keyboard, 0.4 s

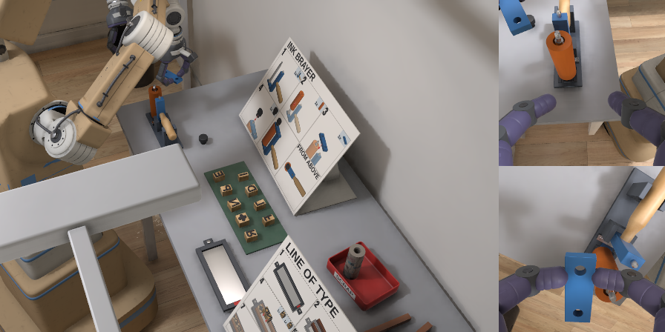R -175 1109 1344, 0 100 2, -65 2 -76, 18, tips 0 -19 130, 0 16 130. L -309 1100 1438, 28 71 -65, -92 0 -39, 46, tips 0 32 146, 0 -31 147. Base. Camera 1266, 3 74 68, 100 -4 0

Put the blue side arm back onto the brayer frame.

R> a30 r2 s23 i1 e16 j1 x15
